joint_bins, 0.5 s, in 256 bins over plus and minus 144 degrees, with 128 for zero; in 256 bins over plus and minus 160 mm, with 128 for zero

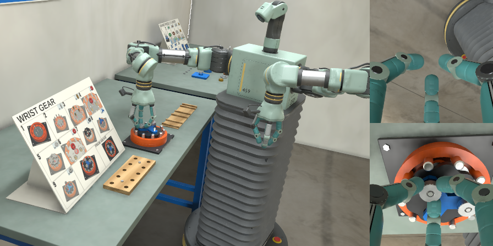R joints 90 57 -85 106 -127 116 29, 471 -313 75, 0 1 -100, -95 30 1, 19, tips 0 -18 147, 15 6 146, -13 12 147. L joints 114 40 -103 121 -104 100 -53, 409 165 141, 0 0 -100, -16 -99 0, 21, tips 0 18 146, 16 -9 147, -16 -9 147. Torso joints 315. Base. Camera 1569 496 676, -80 -45 -39, -53 84 11

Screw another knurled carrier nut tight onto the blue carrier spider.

128 128 128 128 128 128 128 68 128 116 130 140 134 130 116 137 131 128 128 128 128 128 128 128 37 128 128 128 128 128 128 128 128 128 128 128 128 128
